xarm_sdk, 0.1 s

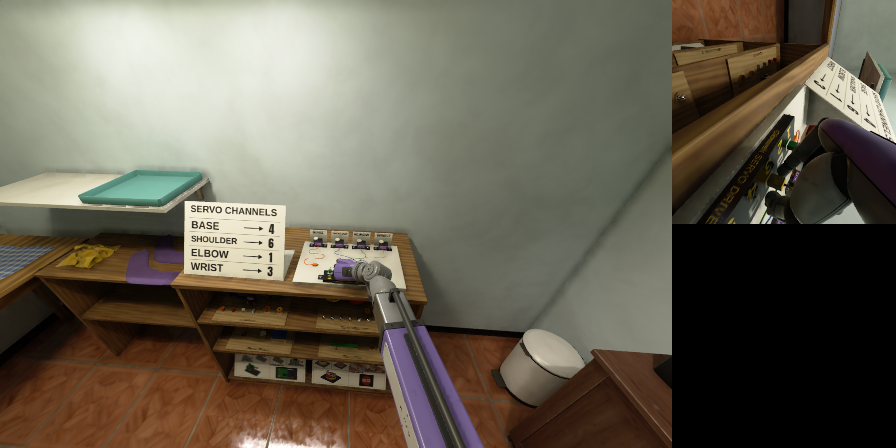R 688 341 51, 79 12 -61, -21 97 -9, 5, tips 15 31 122, 15 65 123, 6 36 87, -8 31 78, -18 32 70. Base. Camera 42 196 705, 81 23 -55, 27 -96 0
arm.set_servo_cartesian([688.1, 341.3, 51.1, -171.8, 52.2, -161.4])
arm.set_gripper_position(44)
arm.move_thumb(15.1, 30.6, 122.2)
arm.move_index(15.4, 64.7, 122.6)
arm.move_middle(6.1, 36.0, 86.5)
arm.move_ring(-8.4, 31.2, 78.4)
arm.move_little(-18.1, 32.2, 70.1)
base.move(0.0, 0.0, 0.0)

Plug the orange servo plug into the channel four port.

arm.set_servo_cartesian([678.9, 340.5, 59.9, -171.8, 52.3, -161.3])
arm.set_gripper_position(42)
arm.move_thumb(15.0, 30.7, 122.2)
arm.move_index(15.4, 64.6, 122.6)
arm.move_middle(5.9, 36.3, 86.2)
arm.move_ring(-8.3, 31.4, 77.2)
arm.move_little(-17.8, 32.3, 70.5)
base.move(-0.1, 0.0, 0.0)
